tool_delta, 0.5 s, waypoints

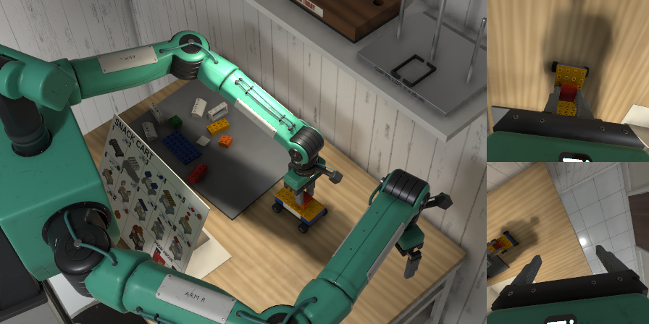R 236 1259 762, 0 100 0, 43 0 -91, 110. L 69 1487 1079, 0 100 -1, -72 -1 -70, 31. Base. Camera 1580, -5 78 63, 100 6 0

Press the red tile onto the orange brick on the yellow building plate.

R500500500500500500500 L500501507500500500469 B500500500
